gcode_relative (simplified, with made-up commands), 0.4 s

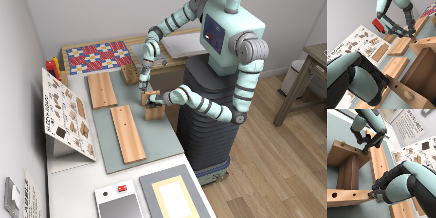R 429 1 995, 0 0 -100, 72 69 0, 0, tips 13 33 105, 20 42 105, 5 45 106. L 435 117 970, 24 -24 -94, -83 45 -33, 0, tips 17 -37 68, 15 -39 104, 5 -37 63. Base. Camera 746 980 1867, -29 -65 -70, -93 36 5

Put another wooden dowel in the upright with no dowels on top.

T1 G91 G1 X0.5 Y-0.5 Z-6.5 A0.0 B0.0 C0.0 S0.1
